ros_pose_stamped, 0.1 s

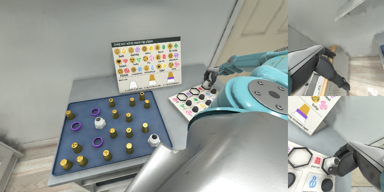R 174 -808 876, 0 0 -100, 71 -70 0, 32, tips 15 23 124, 21 70 125, 4 69 125. L 521 226 1426, 0 0 -100, -100 0 0, 96, tips 15 12 123, 21 -106 124, 4 -106 125. Base. Head -52 46. Camera 104 -64 1405, 43 -55 -72, -79 -62 0
right_pose: {position: {x: 0.1736, y: -0.8077, z: 0.8758}, orientation: {x: -0.922, y: -0.386, z: -0.001, w: 0.001}}
right_gripper: {position: 0.0316}
right_thumb: {thumb_x: 0.0154, thumb_y: 0.0225, thumb_z: 0.1243}
right_index: {index_x: 0.0205, index_y: 0.0697, index_z: 0.1253}
right_middle: {middle_x: 0.0038, middle_y: 0.0686, middle_z: 0.1251}
left_pose: {position: {x: 0.5206, y: 0.2255, z: 1.4264}, orientation: {x: 0.707, y: -0.707, z: -0.001, w: 0.001}}
left_gripper: {position: 0.0960}
left_thumb: {thumb_x: 0.0152, thumb_y: 0.0120, thumb_z: 0.1231}
left_index: {index_x: 0.0212, index_y: -0.1057, index_z: 0.1242}
left_middle: {middle_x: 0.0041, middle_y: -0.1062, middle_z: 0.1253}
base: {forward: 0.0000, left: 0.0000, turn_left: 0.000}
head: {pan: -0.907, tilt: 0.803}

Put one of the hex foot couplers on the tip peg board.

right_pose: {position: {x: 0.1735, y: -0.8074, z: 0.8753}, orientation: {x: -0.922, y: -0.387, z: 0.000, w: 0.002}}
right_gripper: {position: 0.0168}
right_thumb: {thumb_x: 0.0165, thumb_y: 0.0394, thumb_z: 0.1204}
right_index: {index_x: 0.0204, index_y: 0.0577, index_z: 0.1225}
right_middle: {middle_x: 0.0041, middle_y: 0.0632, middle_z: 0.1234}
left_pose: {position: {x: 0.5205, y: 0.2258, z: 1.4264}, orientation: {x: 0.707, y: -0.707, z: -0.001, w: 0.001}}
base: {forward: 0.0000, left: 0.0001, turn_left: 0.000}
